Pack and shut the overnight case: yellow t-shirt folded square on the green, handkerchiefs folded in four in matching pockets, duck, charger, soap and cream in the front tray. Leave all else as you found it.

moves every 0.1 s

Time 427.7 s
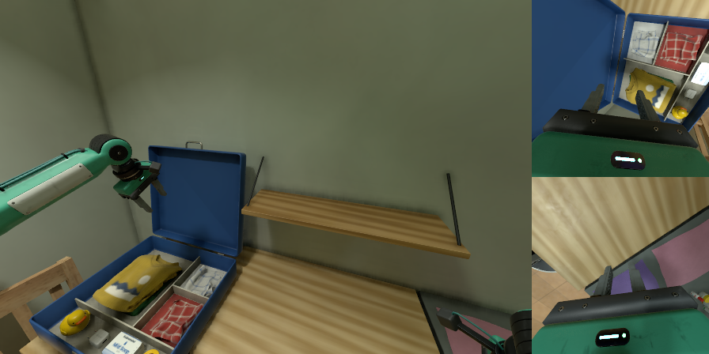C519 R596623297506598517566484573029e658550225 L409569395516590541470544416059e356556299 E520520

L502459524508500497500
L503461524509500497496
L504466524507499498500
L505468525506499498500e516484520
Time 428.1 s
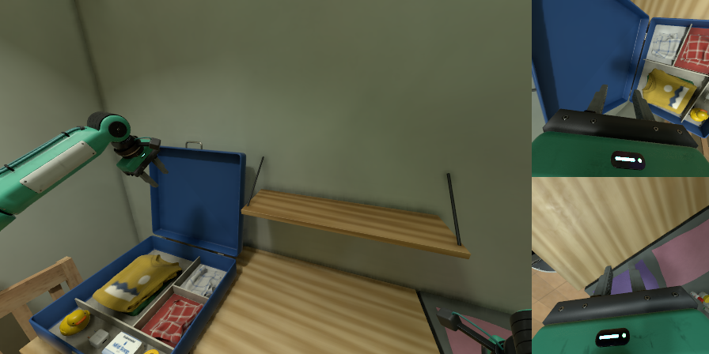C519 R596623297506598517566484573029e658550224 L410552406519584551472554421047e361552307 E520520

L506469527505500499500
L506469528505500499494
L507472530504500499500
L507473531504500499500
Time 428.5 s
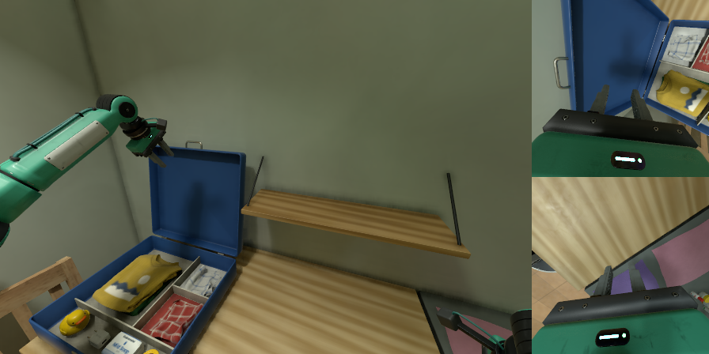C519 R596623297506598517566484573029e658550224 L412540419521580556473560424041e369545316 E520520

L508474531505500499500
L508476531505499498493
L508477530504499498500
L508478530504500499500
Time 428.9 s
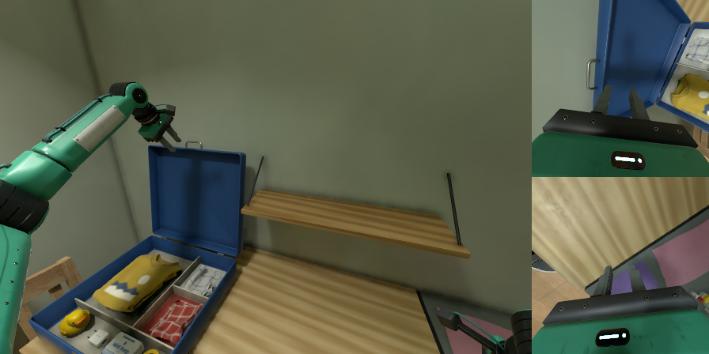C520 R596623297506598517566484573029e658550224 L415530433523577560475564428034e381539325 E520520

L507480527505500499500
L506482524505499499494
L504483521505499499500
L504485517504500499500e523487509
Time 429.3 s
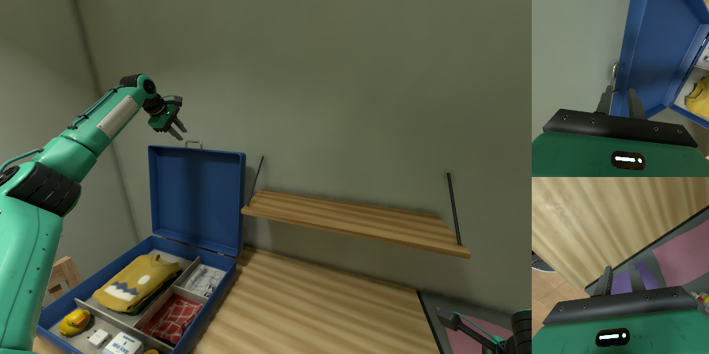C520 R596623297506598517566484573029e658550224 L418522444524572565476569432028e392533331 E520520

L502491509503500499500e513491505
hold
hold
hold
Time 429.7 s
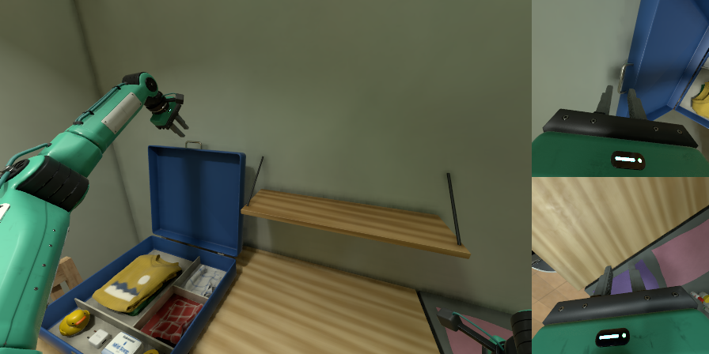C520 R596623297506598517566484573029e658550224 L418520447525571566476571433028e395531332 E520520

L502504504
L504509509
L504513512
L504513512500500500494
